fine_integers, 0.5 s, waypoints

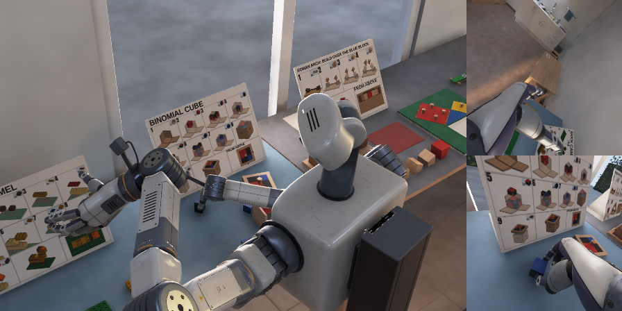R 655 -154 779, 30 16 -94, 49 -87 0, 13, tips 15 27 124, 15 66 125, 7 44 71, -10 40 63, -21 39 57. L 403 438 1355, 93 16 -34, 28 -89 35, 96, tips 15 12 123, 21 -106 124, 4 -106 125, -13 -107 122, -28 -104 102. Base. Camera -484 860 2225, 54 -55 -63, -71 -71 1
65503,-15429,77924,-29143,-7662,-5096,1332,1534,2667,12379,1485,6626,12477,663,4372,7125,-956,4009,6329,-2084,3914,5684,40284,43843,135482,23864,6741,17291,9600,1502,1196,12309,2112,-10563,12425,395,-10617,12530,-1257,-10692,12153,-2815,-10438,10222,0,0,0

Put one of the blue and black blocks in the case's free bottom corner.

64008,-16062,84405,-29709,-5881,-5226,18,1641,4235,11946,1717,5032,12082,670,4380,6623,-950,4012,5840,-2075,3994,5295,40268,43843,135405,23863,6741,17292,9600,1500,1195,12309,2112,-10563,12425,395,-10617,12531,-1257,-10692,12153,-2815,-10438,10222,7,36,0
